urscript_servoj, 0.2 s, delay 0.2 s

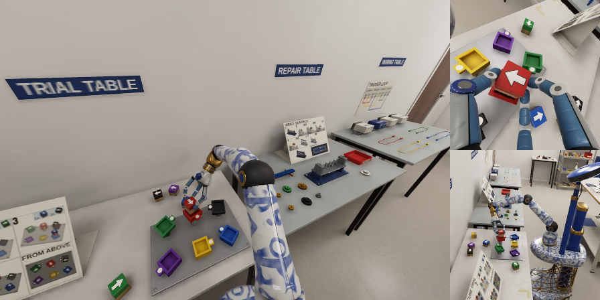R joints 8 44 17 71 32 91 -29, 524 179 149, -41 64 -65, 86 50 -4, 36, tips 0 -52 148, 13 5 147, -11 5 146. Torso joints 388. Base. Camera 28 130 678, 84 -20 -50, -23 -97 0
servoj([0.1401, 0.7640, 0.2960, 1.2437, 0.5540, 1.5851, -0.5051])
rq_move(190)
set_thumb([0.000, -0.052, 0.148])
set_index([0.013, 0.005, 0.147])
set_middle([-0.011, 0.005, 0.146])
set_torso([0.388])
set_base([0.000, 0.000, 0.0000])

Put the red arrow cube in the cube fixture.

servoj([0.1451, 0.7917, 0.2991, 1.2567, 0.5489, 1.5633, -0.5466])
rq_move(216)
set_thumb([0.000, -0.047, 0.148])
set_index([0.012, 0.002, 0.146])
set_middle([-0.010, 0.002, 0.145])
